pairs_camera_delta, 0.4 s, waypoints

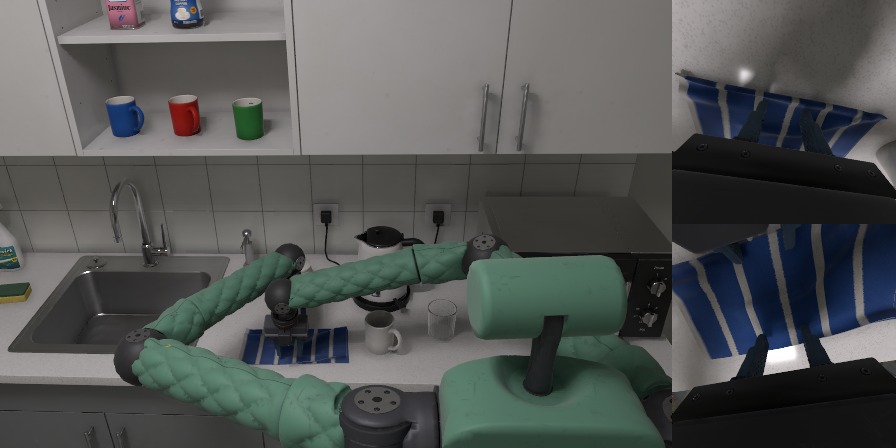R -125 340 1625, 4 78 63, 100 -1 -5, 46. L -121 289 1719, 3 93 37, 100 -1 -4, 46. Camera 2027, -3 -87 -49

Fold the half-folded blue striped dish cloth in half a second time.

R: position x=+1 y=+18 z=+10 rotation rx=+0.1 ry=-0.4 rz=-0.2 | L: position x=+1 y=+17 z=+9 rotation rx=+0.1 ry=+0.0 rz=+0.0
